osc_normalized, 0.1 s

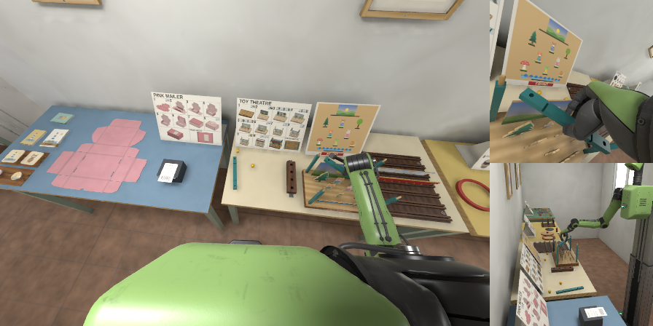R 477 -451 1021, -4 -11 -99, 68 -73 5, 17, tips 15 30 124, 24 61 125, 6 61 125, -10 43 55. Base. Camera 117 2 1678, 51 2 -86, 3 -100 0

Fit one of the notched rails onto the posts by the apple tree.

[-0.003, -0.103, 0.006, -0.005, -0.013, -0.107, 0.96, 0.000, 0.000, 0.000, 0.000, 0.000, 0.000, 0.000, 0.000, 0.000, 0.000, 0.000, 0.000, 0.000, 0.000, 0.000]
